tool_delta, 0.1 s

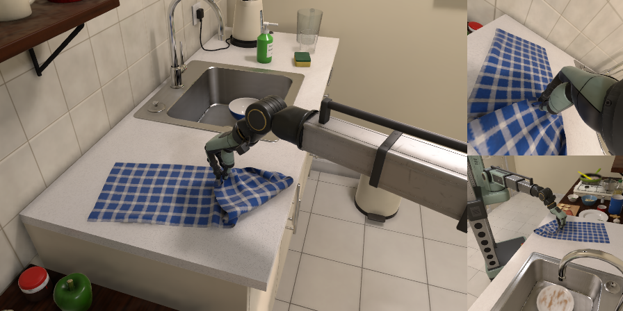R -35 602 733, -1 100 1, -84 -1 54, 0, tips 13 36 125, 22 48 125, 6 51 125, -13 48 122. Camera 1564, 0 60 80, 100 0 0

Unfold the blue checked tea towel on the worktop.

R460465490500500500500t507539481i496480490m499490494r500500499
